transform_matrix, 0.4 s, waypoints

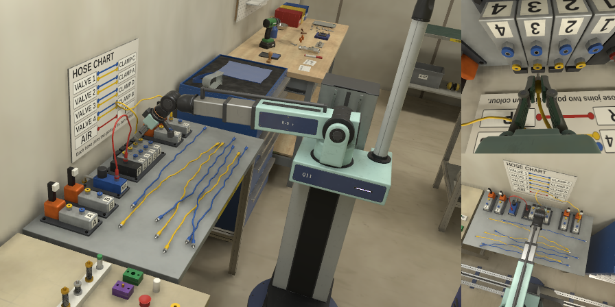R 66 -788 110, 0 -59 -81, 100 0 0, 11. Base. Camera 1712 33 1020, -86 -22 -46, -30 94 12
matrix: -0.004 1.000 0.001 0.066 0.806 0.004 -0.592 -0.788 -0.592 -0.002 -0.806 0.110; gripper: 0.011
base: 0.000 0.000 0.000

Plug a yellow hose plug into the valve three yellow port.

matrix: -0.003 1.000 0.001 0.066 0.807 0.003 -0.591 -0.788 -0.591 -0.001 -0.807 0.106; gripper: 0.000
